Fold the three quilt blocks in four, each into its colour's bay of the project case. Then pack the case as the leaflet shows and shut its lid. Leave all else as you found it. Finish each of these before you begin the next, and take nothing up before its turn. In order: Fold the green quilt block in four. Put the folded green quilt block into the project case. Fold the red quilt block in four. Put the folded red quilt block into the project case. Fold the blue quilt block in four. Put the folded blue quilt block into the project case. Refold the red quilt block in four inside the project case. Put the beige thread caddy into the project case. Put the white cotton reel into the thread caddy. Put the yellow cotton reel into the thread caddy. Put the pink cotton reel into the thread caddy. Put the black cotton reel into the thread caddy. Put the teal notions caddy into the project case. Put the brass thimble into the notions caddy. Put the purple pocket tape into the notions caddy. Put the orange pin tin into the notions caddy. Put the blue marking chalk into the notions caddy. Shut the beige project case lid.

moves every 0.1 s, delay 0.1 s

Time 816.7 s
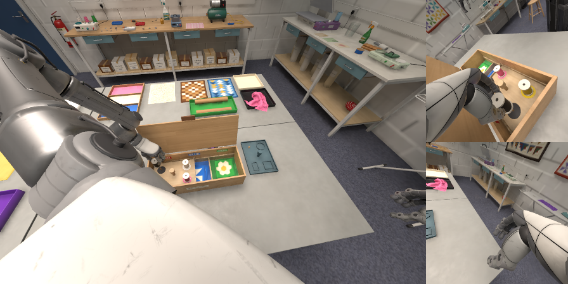C552 R649620279482597518571500570049t513518634i525583635m507584635r489584631e644520179 L424668346493600500402493517026t515470634i525427635m507430635r489434631e385533334 E536553

L500512499t500486496e499512501
Lt500486496
L500499499t500487496
Lt500487496
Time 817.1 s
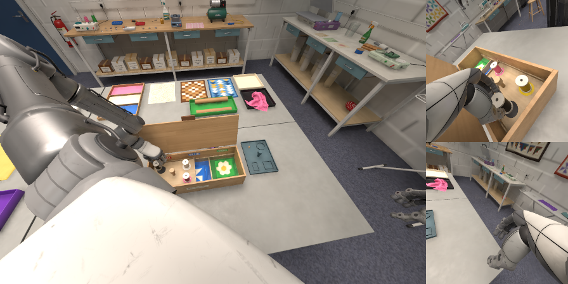C552 R649620279482597518571500570049t513518634i525583635m507584635r489584631e644520179 L424673346493600501402493517026t515470634i525427635m507430635r489434631e385539335 E536553

Lt500487497
L500500501500500499500t500487497
L501500502499500498500t500487497
L501501502498500498500t500486497
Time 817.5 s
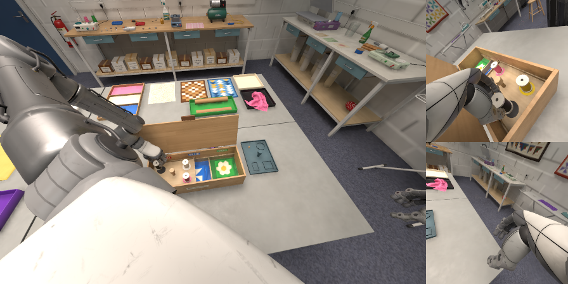C552 R649620279482597518571500570049t513518634i525583635m507584635r489584631e644520179 L424673347494600501402494518026t515470634i525427635m507430635r489434631e385539335 E536553

L501501502498500498500t500486497e498508499
Lt500486497
Lt500487496
Lt500487496
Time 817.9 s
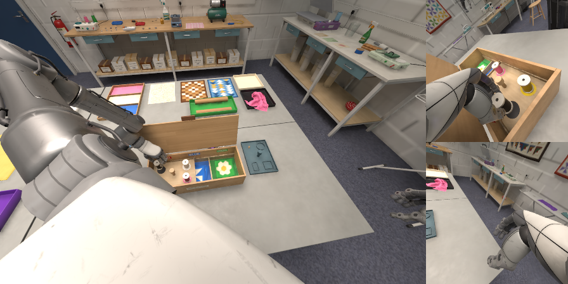C552 R649620279482597518571500570049t513518634i525583635m507584635r489584631e644520179 L424674347496600498402497518026t515470634i525427635m507430635r489434631e385541335 E536553

Lt500487496
Lt500487497
L500501498t500487497
L501504498t500487497
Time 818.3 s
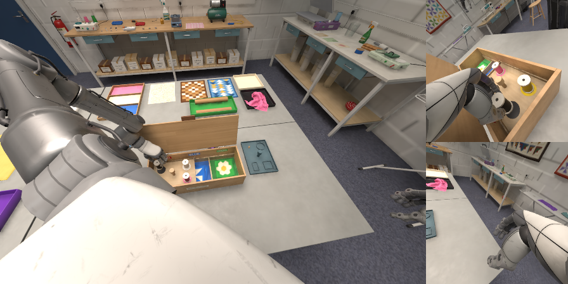C552 R649620279482597518571500570049t513518634i525583635m507584635r489584631e644520180 L424674347496600498402497518026t515470634i525427635m507430635r489434631e385541335 E536553

L501506498t500486497
L500507499t500486497e499510500
L499507499t500487497e497511498
L499507499t500487496
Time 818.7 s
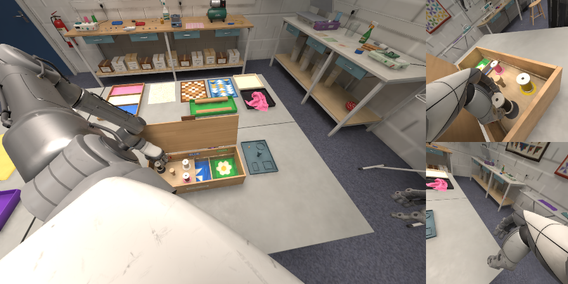C552 R649620279482597518571500570049t513518634i525583635m507584635r489584631e644520179 L425677347496600498402497518026t515470634i525427635m507430635r489434631e385544335 E536553

L500507499t500487496
L500507499t500487496
L500507500t500487497e499509500
L500507500t500487497e498509498
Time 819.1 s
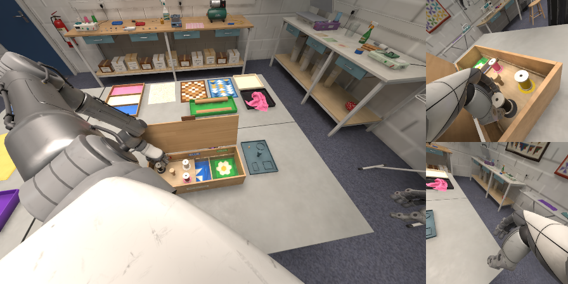C552 R649620279482597518571500570049t513518634i525583635m507584635r489584631e644520180 L425680347496600498402497518026t515470634i525427635m507430635r489434631e384547335 E536553

L499506499t500487497e497507498
L500504498t500487497e498507497
L500502499t500487497e499503499
Lt500486497
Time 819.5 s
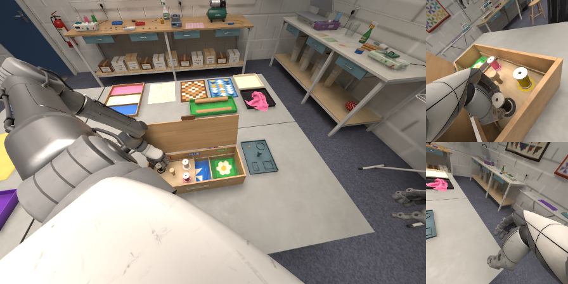C552 R649620279482597518571500570049t513518634i525583635m507584635r489584631e644520179 L425682347496600498402497518026t515471634i525428635m507431634r489434631e383550334 E536553

L500501499t500486497
Lt500485497
Lt500489498i499507499m500501500
Lt500496499i500502500
Lt500500499i500499500m500499500
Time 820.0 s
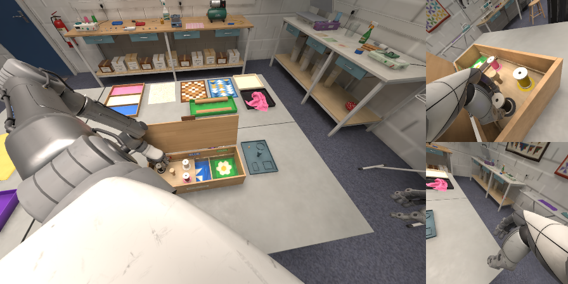C552 R649620279482597518571500570049t513518634i525583635m507584635r489584631e644520180 L425683348496600498402497518026t515472635i525428635m507431634r489434631e383551334 E536553

Lt500501500r500499500
Li500499500m500498500r500498500
Lt500501500i500499500r500498500
Lt500502500i500497500m500497500r500496500
Lt499506499i500493500m500493500r500491500
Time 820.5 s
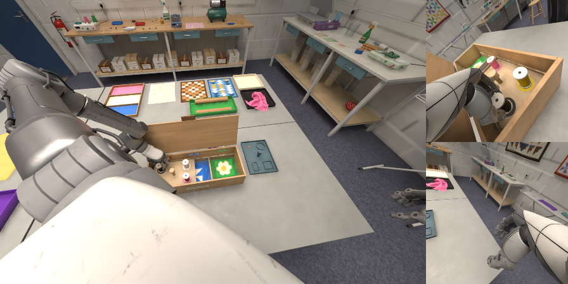C552 R649620279482597518571500570049t513518634i525583635m507584635r489584631e644520180 L425683347496600498402497518030t515474634i525426635m507429634r489432631e383551334 E536553

Lt499505500m500492501r500489500
Li500497500r500491500
hold
Li499500500m500499500
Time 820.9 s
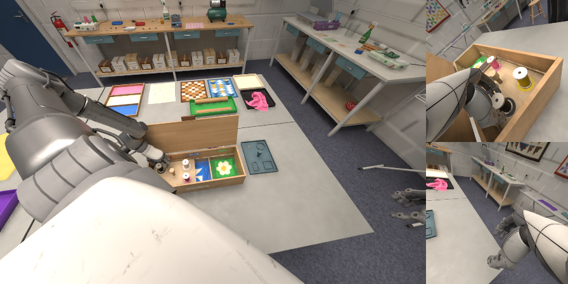C552 R649620279482597518571500570049t513518634i525583635m507584635r489584631e644520180 L425683347496600498402497518043t514479634i525420635m507421635r489421631e383551334 E536553

Lt500499500
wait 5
L500490499
L500480499e495484494
L500471499e494475491
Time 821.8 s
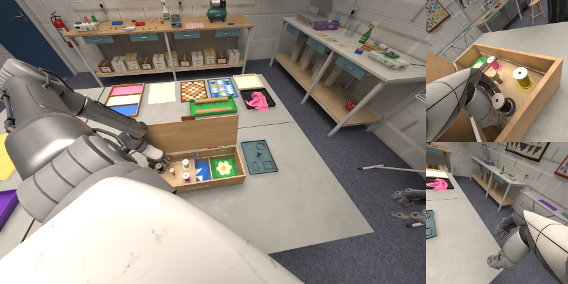C552 R649620279482597518571500570049t513518634i525583635m507584635r489584631e644520179 L425682347496600498402497518043t514479634i525420635m507420635r489419631e383549333 E536553

L499465498e496470492
L500463498500499500500
L501464499500498500500
L505465499500495499500
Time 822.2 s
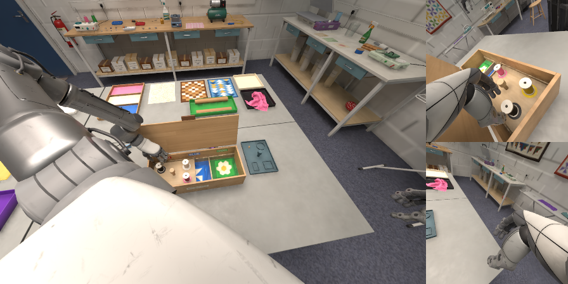C552 R649620279482597518571500570049t513518634i525583635m507584635r489584631e644520180 L424668347496600499402496517043t514479634i525420635m507420635r489419631e381537330 E536553

L508465498500493499500
L511465498501492500500
L512465498501492500500
L511464498501492499500
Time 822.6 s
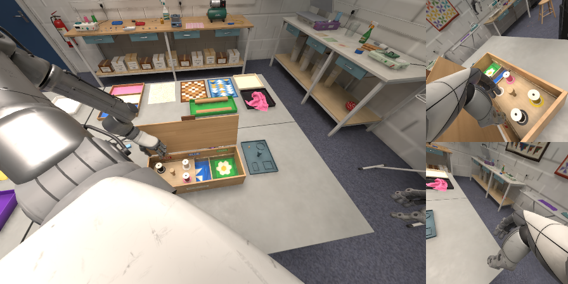C552 R649620279482597518571500570049t513518634i525583635m507584635r489584631e644520179 L428653347496600499400496508043t514479634i525420635m507420635r489419631e383522327 E536553

L510464498501492498500
L510464500500492498500
L509466502499493498500
L508466504500493498500e498480479
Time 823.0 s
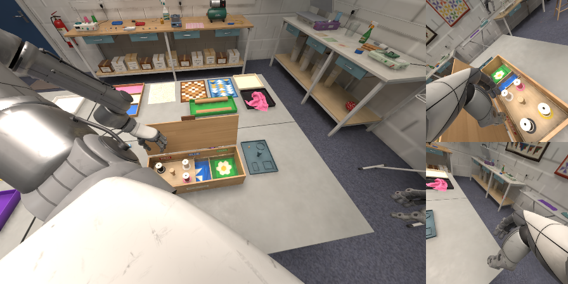C552 R649620279482597518571500570049t513518634i525583635m507584635r489584631e644520180 L433637347497600500400497495043t514479634i525420635m507420635r489419631e384509320 E536553

L508467505500493498500e496483476
L507472505500494498500e497487480
L505479503500495499500e498491486
L503488502
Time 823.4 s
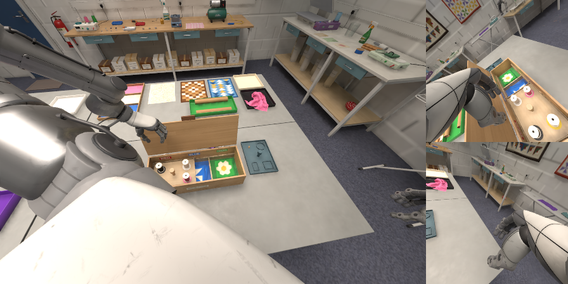C552 R649620279482597518571500570049t513518634i525583635m507584635r489584631e644520180 L436624350499600500401499486043t514479634i525420635m507420635r489419631e384500311 E536553

hold
hold
hold
hold
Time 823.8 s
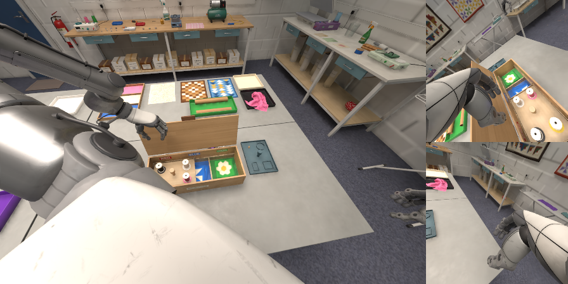C552 R649620279482597518571500570049t513518634i525583635m507584635r489584631e644520180 L437621350500600500401500483043t514479634i525420635m507420635r489419631e383500309 E536553

hold
L499499498
hold
L499500498
